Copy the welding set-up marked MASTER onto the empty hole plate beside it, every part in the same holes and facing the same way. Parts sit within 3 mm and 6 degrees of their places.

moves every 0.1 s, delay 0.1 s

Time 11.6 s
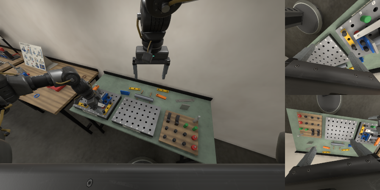C551 R510574331500600500400500501110e567492306 L426653343519598498473507596110e371564304 E500551

L485496507502506511500e511484511
L487496506501505509500e509488508
L489496505501503507500e508489508
L492497503501502506500
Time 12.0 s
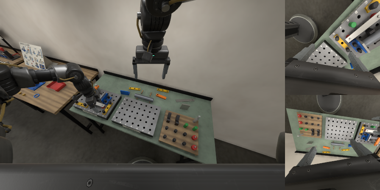C551 R510574331500600500400500501110e567491306 L420652346504600499480502598110e376557309 E500551

L495497503
L498500500500501501500
hold
hold
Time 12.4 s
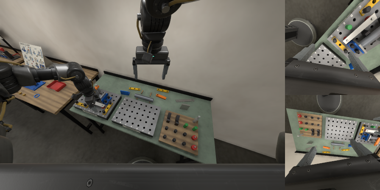C551 R510575331500600500400500501110e568492306 L418652347500600500482500598110e378556310 E500551

R503501502500504500500 L501506500500500500460
R508503504500508501500 L501513500500500500460
R515506509501515502500 L500524500500500500460
R522510513501523502500 L500533500500499501460
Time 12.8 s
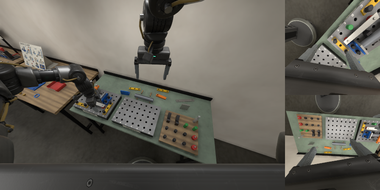C551 R513575333499600500400499509110e569493307 L419655347500600500482500598086e379557311 E500551

R530515516501532503500 L501536500500500501471
R538519517500539503500 L501533500500500500500
R545524517500545504500 L500524500
R550528515499549504500 L500514500
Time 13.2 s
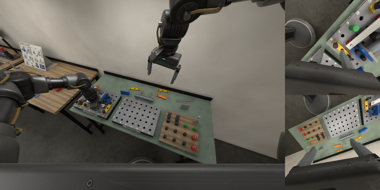C551 R526582339496600502418495556110e582499310 L418670346500600499481501598050e381567312 E500551

R552531511499552504500 L500506499
R553533507498553504500 L501502499
R552535502498553504500e547529492
R552536498497553503500 Le501496502
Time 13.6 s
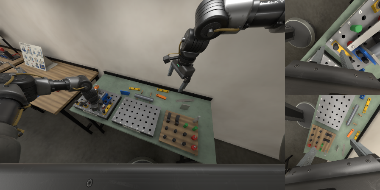C551 R548596344492600505481494598110e604512311 L418673347500600500481500598050e382569312 E500551

R551537493496552503500
R550538489496552503500
R550539483496553502500
R548538479496553502500e537527477
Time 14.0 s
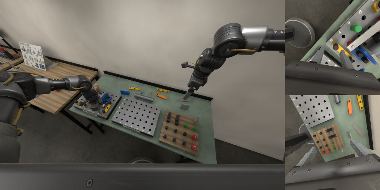C551 R570612340492600505556500583110e623525305 L418672347500600500481500598050e382568312 E500551

R547538474496553501500
R544537470496552501500
R542537466496552501500
R541536462496552500500
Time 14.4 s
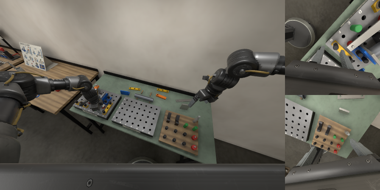C551 R590629329494600505598505518110e639538294 L418672347500600500481500598050e382568312 E500551

R538534458496552500500e526523463
R534531455496551500500e524519461
R530527456497548499500e520516463
R526523458497543498500
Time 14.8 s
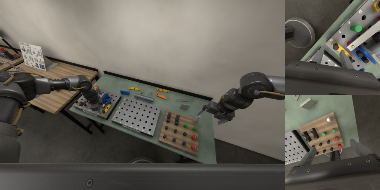C551 R606643310497600503583504444110e651549277 L418672347500600500481500598050e382568312 E500551

R519518464498535498500
R514513472498527499500
R509508482499518499500
R505505488499511499500
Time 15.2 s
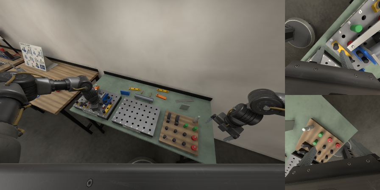C551 R614651296500600501547501412110e657554264 L418673347500600500481500598050e382568312 E500551

R502502495499505500500
hold
R500500500500500500500
hold
B501500499
